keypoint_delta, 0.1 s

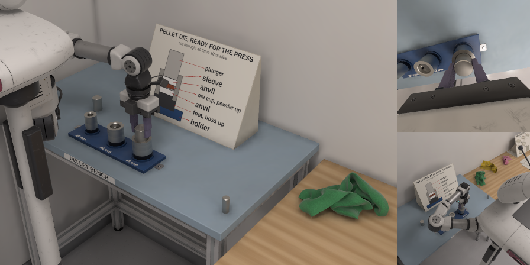R -167 890 1406, 0 100 1, 79 1 -61, 39. Base. Camera 992, 0 54 84, 100 0 0

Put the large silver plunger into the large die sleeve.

R499502499490500507509500493 B500500500
